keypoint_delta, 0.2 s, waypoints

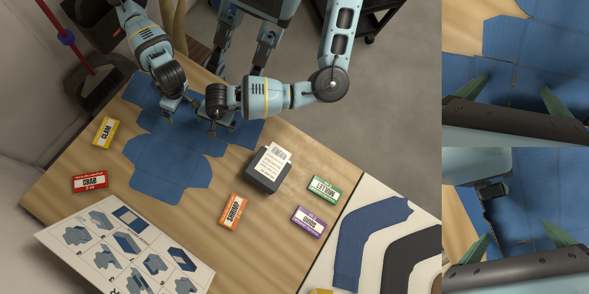R -112 916 411, -1 100 -1, -38 -1 -93, 110. L 21 951 361, 0 100 0, -92 0 39, 110. Base. Camera 1766, 4 96 28, 100 -4 0

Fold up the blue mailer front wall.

R500505500497503494496497495 L500509500496500502505500501 B500500500
